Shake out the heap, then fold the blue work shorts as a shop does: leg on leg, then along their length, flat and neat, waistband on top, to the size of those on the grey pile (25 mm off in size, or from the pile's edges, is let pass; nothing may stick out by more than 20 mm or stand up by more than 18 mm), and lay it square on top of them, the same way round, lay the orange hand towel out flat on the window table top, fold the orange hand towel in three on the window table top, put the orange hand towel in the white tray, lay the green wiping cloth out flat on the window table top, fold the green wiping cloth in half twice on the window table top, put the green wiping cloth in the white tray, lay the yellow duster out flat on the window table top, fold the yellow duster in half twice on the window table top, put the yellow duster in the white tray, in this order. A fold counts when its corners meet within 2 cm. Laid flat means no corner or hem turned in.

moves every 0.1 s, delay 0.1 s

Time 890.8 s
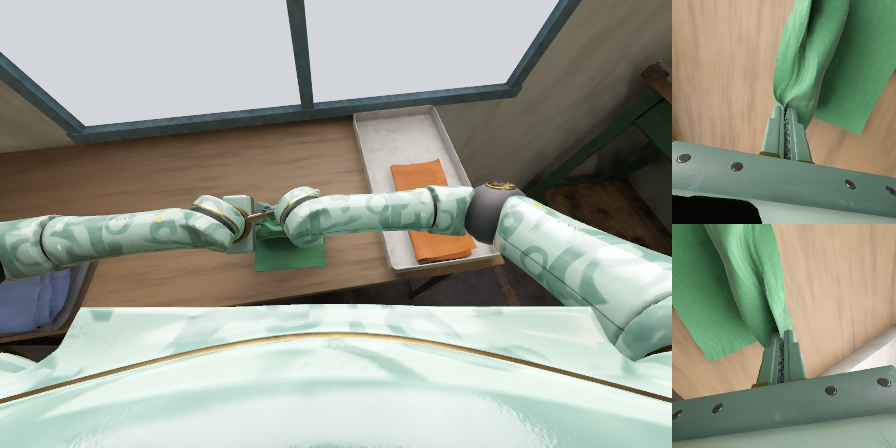C563 R489634321495591541493459591003e563582297 L454634317499590543506543410003e387572274 E500564

R499489512488500500500 L499489514488500499500
R499489513488500500500 L500490514488500499500
R499489513488500499500 L501491513488500500500
R499491510491500499500 L500491510491500500500
R499493507494500500500 L499493507494500499500
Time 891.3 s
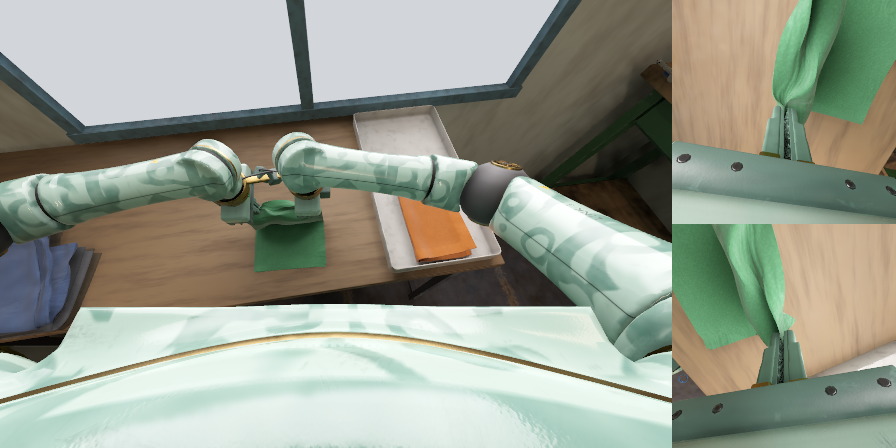C563 R488628328496598521493479598003e560576302 L454629324501597523506523403003e389566282 E500564

L498496503497500500500
L499498501
hold
hold
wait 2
R502500500
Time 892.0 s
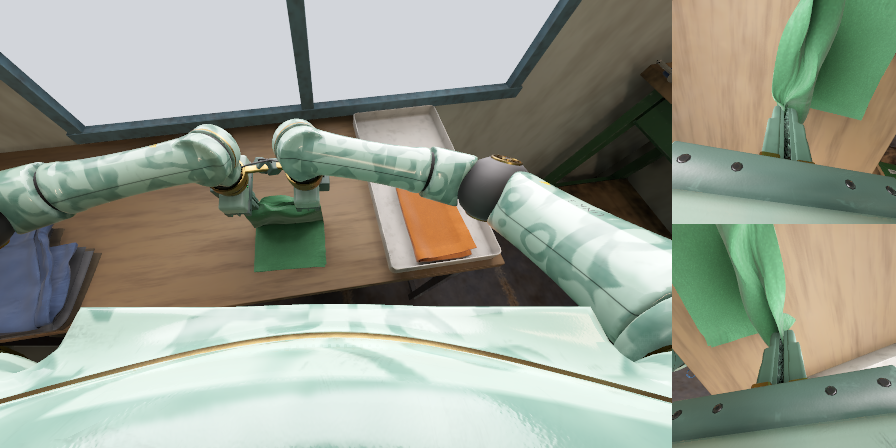C563 R488627329496598517493483598003e559574303 L454627326501598519506519402003e390565284 E500564

hold
hold
hold
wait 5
B504500500
B510501500
